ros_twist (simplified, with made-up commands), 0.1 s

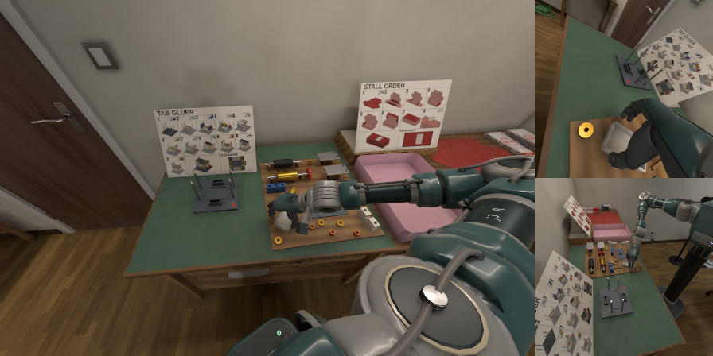R 369 -252 57, 1 1 -100, 89 46 1, 65, tips 15 8 125, 23 86 125, 6 90 125, -10 40 65, -21 39 59. Base. Head -30 47. Camera 120 -45 621, 59 -34 -73, -50 -86 0

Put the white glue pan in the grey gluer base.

twist: {linear: {x: 0.007, y: 0.004, z: -0.050}, angular: {x: 0.00, y: 0.00, z: 0.00}}
gripper: {position: 0.071}
thumb: {thumb_x: 0.000, thumb_y: 0.000, thumb_z: 0.000}
index: {index_x: 0.000, index_y: 0.000, index_z: 0.000}
middle: {middle_x: 0.000, middle_y: 0.000, middle_z: 0.000}
ring: {ring_x: 0.000, ring_y: 0.000, ring_z: 0.000}
little: {little_x: 0.000, little_y: 0.000, little_z: 0.000}
cmd_vel: {linear: {x: 0.000, y: 0.000}, angular: {z: 0.00}}
head: {pan: 0.00, tilt: 0.00}
